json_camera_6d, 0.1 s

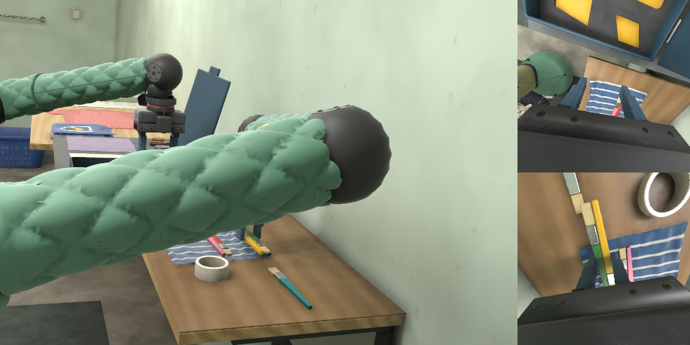R -21 128 1234, -10 97 24, -91 1 -42, 26. L -241 -27 1388, -11 96 24, 91 0 42, 59. Camera 476, 11 -96 -24
{"right": {"position": [-0.021, 0.128, 1.234], "rotation": [0.410, 0.262, -0.874, -0.906, 0.007, -0.423], "gripper": 0.026}, "left": {"position": [-0.241, -0.027, 1.388], "rotation": [-0.409, -0.266, 0.873, 0.906, -0.002, 0.424], "gripper": 0.059}}

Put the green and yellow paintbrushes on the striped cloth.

{"right": {"position": [-0.047, 0.123, 1.254], "rotation": [0.410, 0.264, -0.873, -0.906, 0.007, -0.423], "gripper": 0.024}, "left": {"position": [-0.241, -0.027, 1.388], "rotation": [-0.409, -0.266, 0.873, 0.906, -0.002, 0.423], "gripper": 0.059}}
